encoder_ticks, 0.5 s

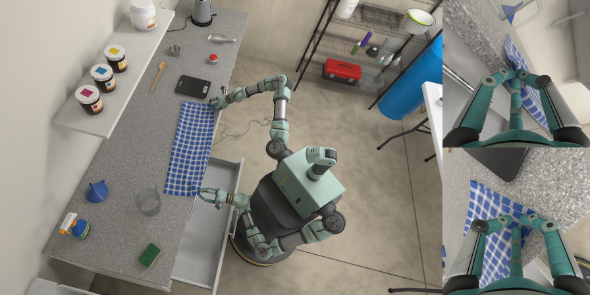R joints 57 136 -104 106 72 -10 -135, 91 -768 930, 46 -49 -74, -51 54 -67, 16, tips 0 -16 147, 14 8 147, -14 8 147. L joints 52 -5 -96 97 -15 -69 -76, 449 -291 920, 71 -70 -3, 2 -2 100, 1, tips 0 7 148, 8 -6 148, -7 -5 149. Torso joints 334. Camera 765 154 2348, -34 -38 -86, -84 53 10
2694,3594,865,3256,2868,1934,511,16,0,-16,147,14,8,147,-14,8,147,2636,1989,958,3156,1877,1259,1187,1,0,7,148,8,-6,148,-7,-5,149,334

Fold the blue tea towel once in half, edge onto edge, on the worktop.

2696,3594,864,3255,2867,1933,511,17,0,-16,147,14,9,147,-14,9,147,2679,1976,999,3197,2049,1208,1109,47,0,-26,125,-29,17,113,30,17,112,334
